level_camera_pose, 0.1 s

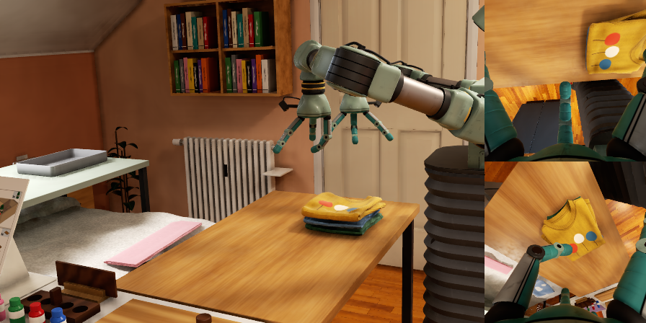R 327 328 1737, 0 100 -7, -12 -7 -99, 135, tips 0 4 138, 97 56 128, -96 55 128. L 174 299 1491, 0 100 0, 8 0 100, 133, tips 0 110 128, 97 -56 128, 2 1 138. Base. Camera 558, -1 21 98, 100 5 0
R582582684500600493488493401135t500500500i500500500m500500500 L544575623500600500508500600133t500500500i500500500m500500500 B500500500

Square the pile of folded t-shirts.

R573587689501599489499489401135
